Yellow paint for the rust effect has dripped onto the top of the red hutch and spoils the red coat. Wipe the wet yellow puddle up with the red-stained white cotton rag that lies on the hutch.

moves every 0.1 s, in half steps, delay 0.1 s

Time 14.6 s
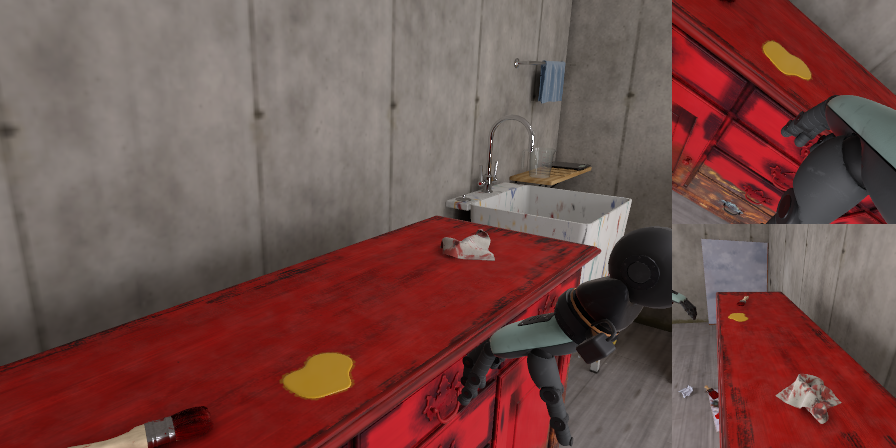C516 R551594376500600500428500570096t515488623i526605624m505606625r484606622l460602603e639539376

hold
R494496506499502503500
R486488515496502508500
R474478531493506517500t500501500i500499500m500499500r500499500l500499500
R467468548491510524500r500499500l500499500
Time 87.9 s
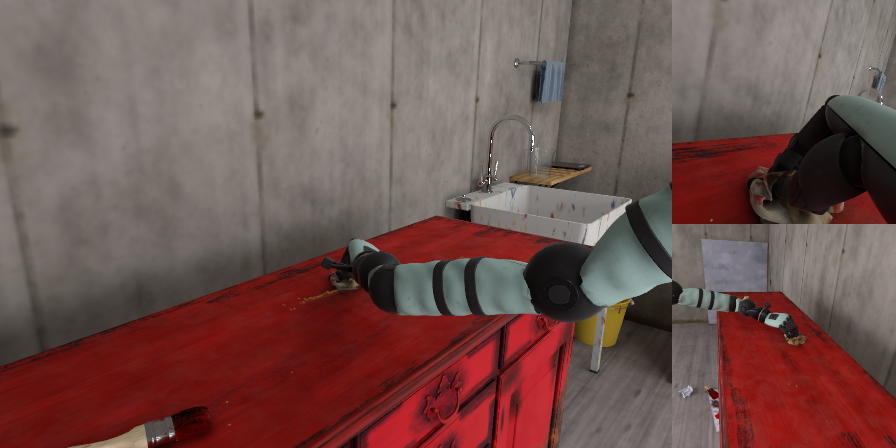C516 R502597499465573559523446581000t511540624i521550626m505554627r490543620l472548609e570559392

R482508483500496500500
R484508482500496500500
R484508482
R484508482498498501500
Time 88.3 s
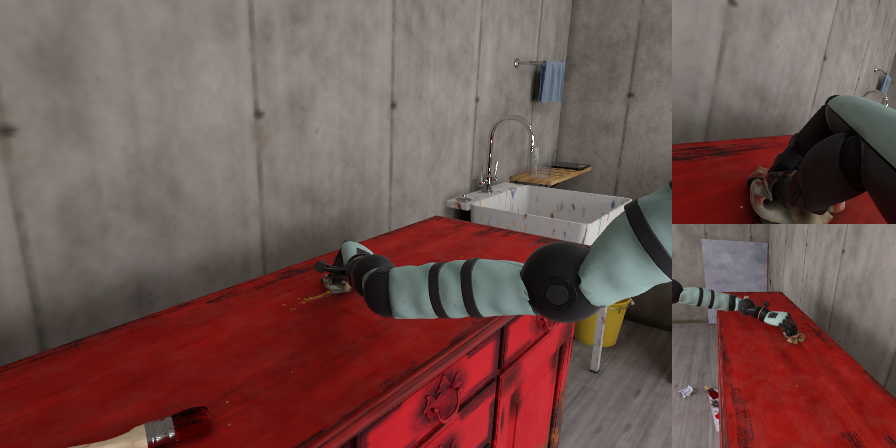C516 R498597495463572559522445581000t511540624i521550626m505554627r490543620l472548609e569559391

R484508482498496501500
R484508482
R484508482500496500500
R482508483
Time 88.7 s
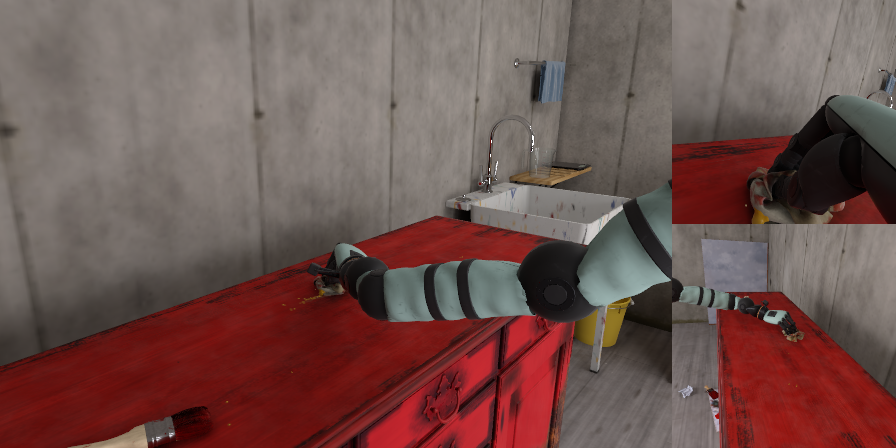C516 R494597492462572558520445581000t511540624i521550626m505554627r490543620l472548609e567558390

R484508482
R481508481497496499500
R484508482
R486508483500496500500
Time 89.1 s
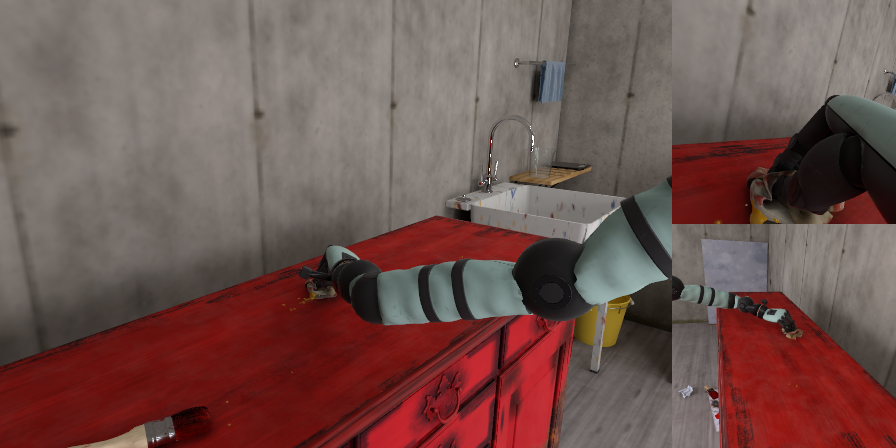C516 R490597489461572557518445582000t511540624i521550626m505554627r490544620l472548609e565557388

R484508482
R486508481498496501500
R483508480
R486508481
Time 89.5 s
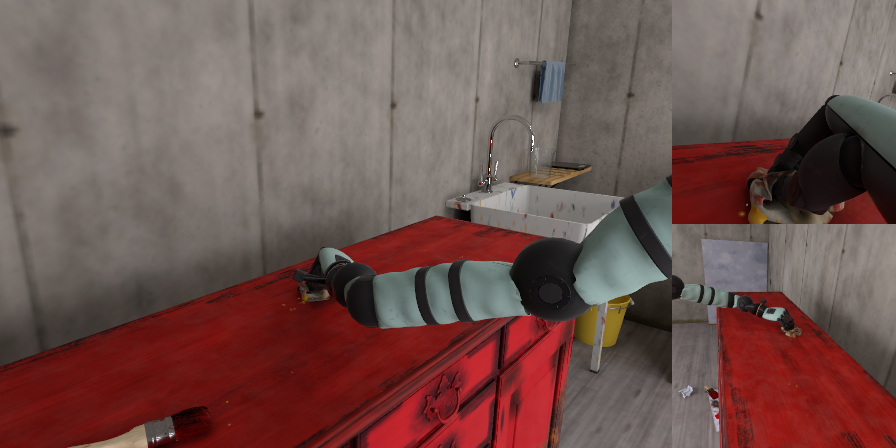C516 R487597485459572556516445582000t511540624i521550626m505554627r490544620l472548609e564556387

R484508482500496500500
R486508481
R488508481
R485508480497496499500
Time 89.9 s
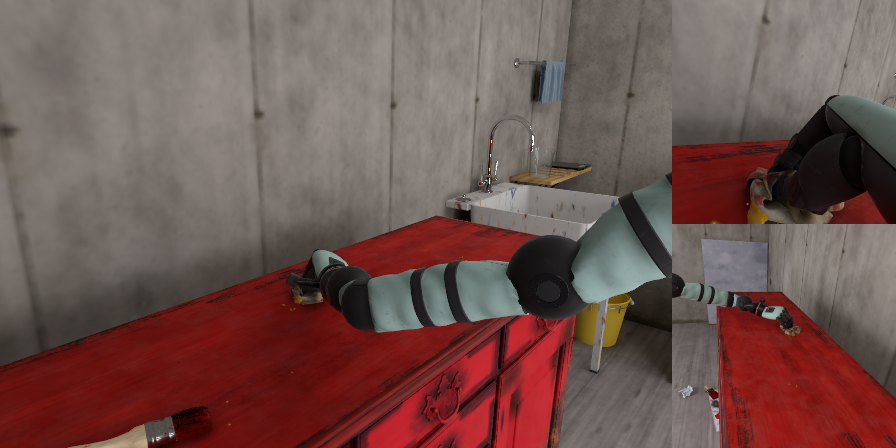C516 R483597482458571556515444582000t511540624i521550626m505554627r490544620l472548609e562555386

R488508483
R491508484498496501500
R488508483
R491508484
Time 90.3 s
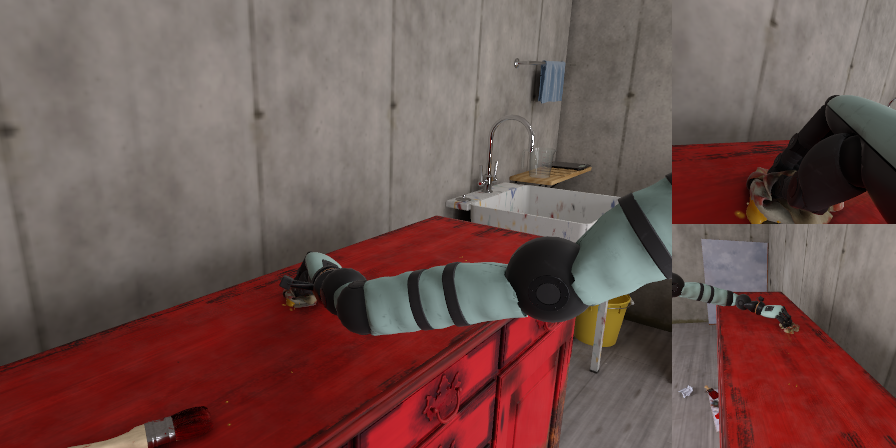C516 R480597479456571554512445582000t511540624i521550626m505554627r490544620l472548609e562555384

R488508483499496498500
R490508482
R493508483498498501500
R490508482498498501500
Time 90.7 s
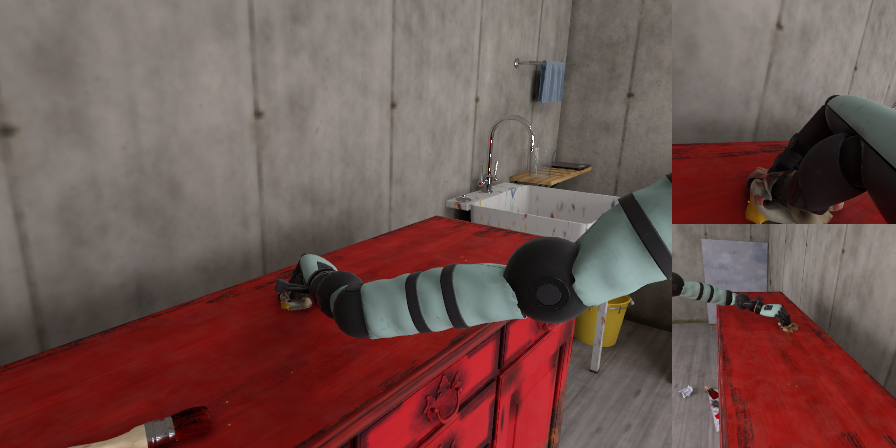C516 R478597476456572554511445583000t511540624i521550626m505554627r490544620l472548609e561555383

R490508482498496501500
R490508482
R492508482499498498500
R490508482499496498500
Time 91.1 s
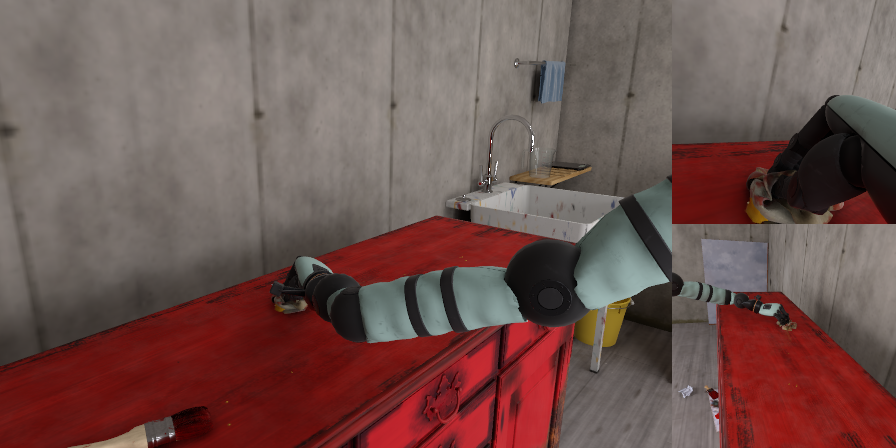C516 R475597473454571553510445583000t511540624i521550626m505554627r490544620l472548609e560555381

R490508482
R493508483498498501500
R490508482498496501500
R490508482
